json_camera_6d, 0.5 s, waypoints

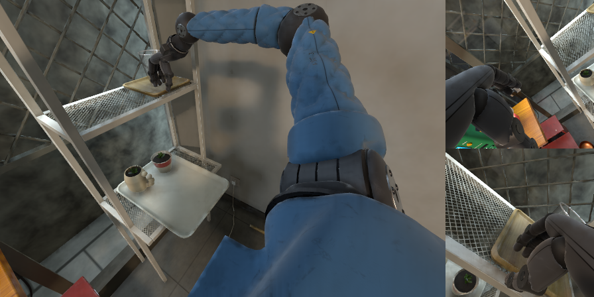R -217 -230 636, -15 71 69, -83 -47 30, 36, tips 17 21 124, 26 73 125, 6 73 125, -15 74 121. L -288 -78 145, 0 78 62, 85 33 -42, 96, tips 17 13 122, 29 -106 123, 6 -107 125, -18 -107 121. Camera 1395, 0 -78 -62
{"right": {"position": [-0.217, -0.230, 0.636], "rotation": [-0.537, 0.525, -0.661, -0.831, -0.466, 0.304], "gripper": 0.036, "thumb": [0.017, 0.021, 0.124], "index": [0.026, 0.073, 0.125], "middle": [0.006, 0.073, 0.125], "ring": [-0.015, 0.074, 0.121]}, "left": {"position": [-0.288, -0.078, 0.145], "rotation": [0.534, -0.525, 0.663, 0.846, 0.333, -0.417], "gripper": 0.096, "thumb": [0.017, 0.013, 0.122], "index": [0.029, -0.106, 0.123], "middle": [0.006, -0.107, 0.125], "ring": [-0.018, -0.107, 0.121]}}

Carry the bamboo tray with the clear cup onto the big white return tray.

{"right": {"position": [-0.218, -0.214, 0.650], "rotation": [-0.537, 0.524, -0.661, -0.830, -0.466, 0.305], "gripper": 0.036, "thumb": [0.017, 0.020, 0.124], "index": [0.026, 0.073, 0.125], "middle": [0.006, 0.073, 0.125], "ring": [-0.015, 0.074, 0.121]}, "left": {"position": [-0.288, -0.078, 0.145], "rotation": [0.534, -0.525, 0.663, 0.846, 0.333, -0.417], "gripper": 0.096, "thumb": [0.017, 0.013, 0.122], "index": [0.029, -0.106, 0.123], "middle": [0.006, -0.107, 0.125], "ring": [-0.018, -0.107, 0.121]}}
